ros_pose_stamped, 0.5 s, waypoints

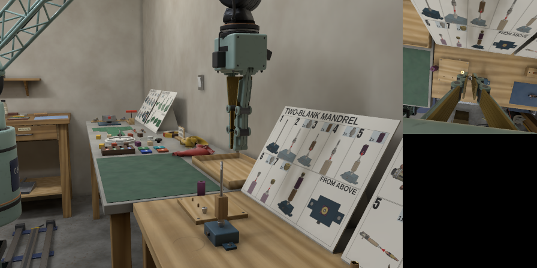R 740 -705 205, 1 0 -100, 1 -100 0, 13. Camera 394 -1458 346, 32 94 -15, 95 -32 0
pose: {position: {x: 0.7401, y: -0.7047, z: 0.2049}, orientation: {x: -1.000, y: -0.006, z: -0.003, w: 0.002}}
gripper: {position: 0.0128}

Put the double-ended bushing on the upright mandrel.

pose: {position: {x: 0.7004, y: -0.7457, z: 0.2289}, orientation: {x: -1.000, y: -0.006, z: -0.001, w: 0.003}}
gripper: {position: 0.0035}
